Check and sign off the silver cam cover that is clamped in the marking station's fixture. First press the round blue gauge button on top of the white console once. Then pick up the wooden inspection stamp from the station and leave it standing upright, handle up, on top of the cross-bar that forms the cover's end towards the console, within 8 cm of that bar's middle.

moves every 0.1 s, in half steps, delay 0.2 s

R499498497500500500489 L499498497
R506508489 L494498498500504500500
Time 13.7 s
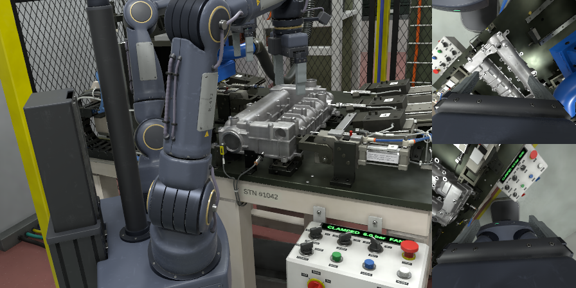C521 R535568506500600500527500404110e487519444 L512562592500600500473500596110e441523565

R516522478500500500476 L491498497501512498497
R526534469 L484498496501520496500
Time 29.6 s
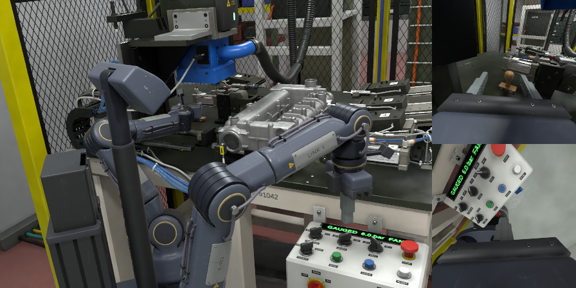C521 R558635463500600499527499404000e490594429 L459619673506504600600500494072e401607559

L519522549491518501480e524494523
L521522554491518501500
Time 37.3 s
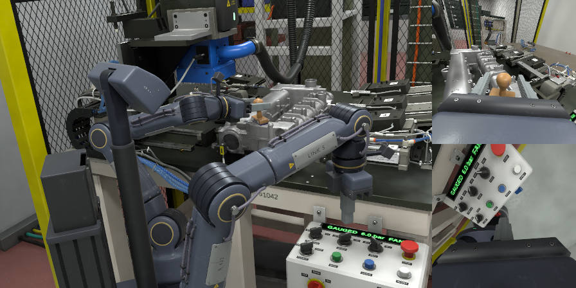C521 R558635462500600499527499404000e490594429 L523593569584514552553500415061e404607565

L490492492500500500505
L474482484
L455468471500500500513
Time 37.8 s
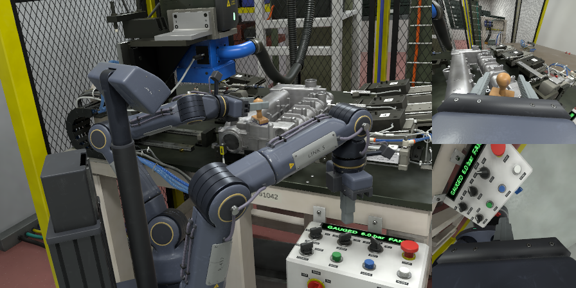C521 R558635462500600499527499404000e490594429 L521592568584514552553500415066e403608565

L433454457
L441460464
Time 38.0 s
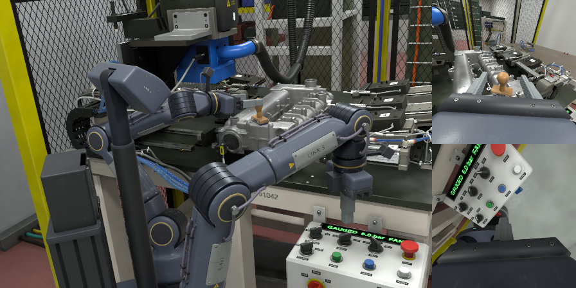C521 R558635462500600499527499404000e490594429 L512586562584514552553500415077e400610566

L456472474
L476484485
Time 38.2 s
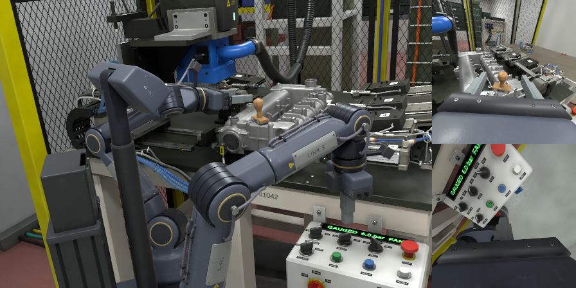C521 R558635462500600499527499404000e490594429 L505581558584514552553500415077e400611566

L492494493
hold
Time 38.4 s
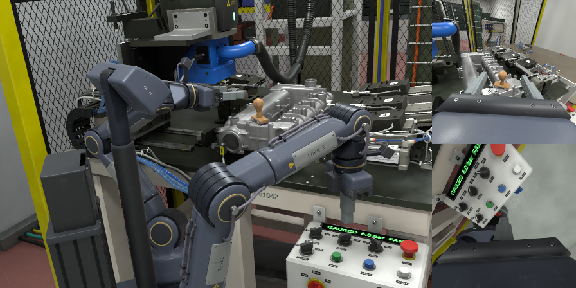C521 R558635462500600499527499404000e490594429 L502579556584514552553500415077e399611566

hold
hold
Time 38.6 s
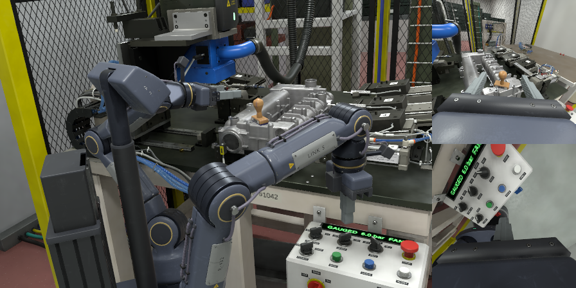C521 R558635462500600499527499404000e490594429 L501578555584514552553500415077e399611566

hold
hold
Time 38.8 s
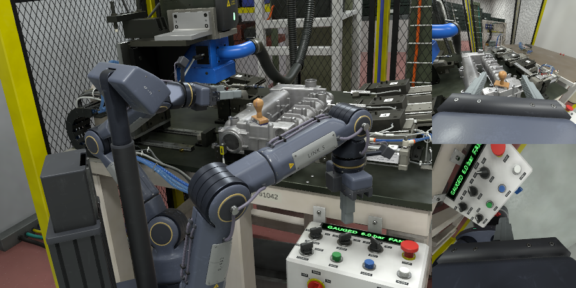C521 R558635462500600499527499404000e490594429 L501578555584514552553500415077e399610566

hold
hold
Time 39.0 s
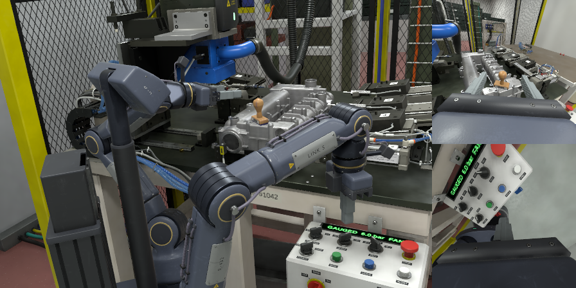C521 R558635462500600499527499404000e490594429 L501578555584514552553500415077e400610566

L498498499
hold
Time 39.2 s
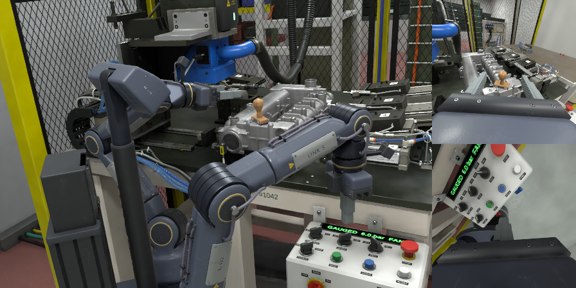C521 R558635462500600499527499404000e490594429 L501578555584514552553500415077e400610566

hold
hold
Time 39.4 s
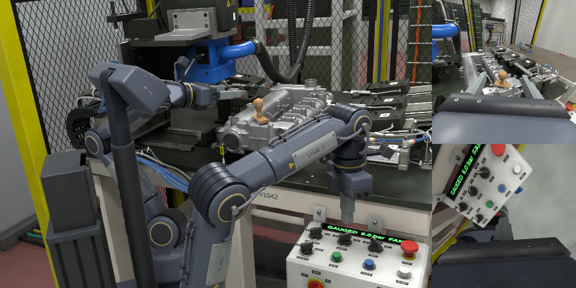C521 R558635462500600499527499404000e490594429 L501578555584514552553500415077e400610566

done
